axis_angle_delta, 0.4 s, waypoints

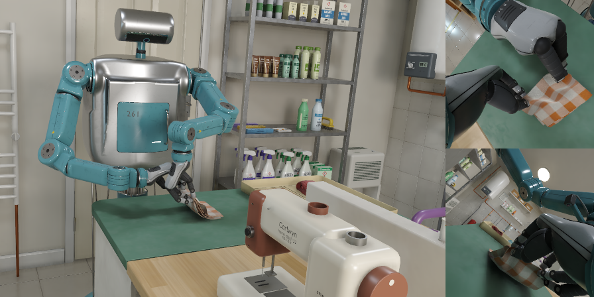R 402 58 941, -1 77 -64, -1 64 77, 0, tips 14 33 124, 21 45 124, 4 46 125. L 496 54 931, -1 64 -77, -1 77 64, 1, tips 15 -33 124, 21 -49 125, 5 -50 125. Base. Camera 1838 -492 1417, -88 43 -21, 42 90 7

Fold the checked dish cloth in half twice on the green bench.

right position: 0.0 -2.2 -1.7; rotation: -0.99 0.12 -0.01 3.8; gripper: 0.0; thumb: 0.2 1.1 -0.3; index: 0.0 -0.6 -0.2; middle: 0.0 -0.3 -0.2
left position: 0.0 -2.3 -1.5; rotation: 0.99 0.01 -0.12 0.5; gripper: 0.0; thumb: 0.2 -1.8 -0.6; index: -0.1 1.1 -0.5; middle: 0.0 0.5 -0.2
base: 0.0 0.0 0.0
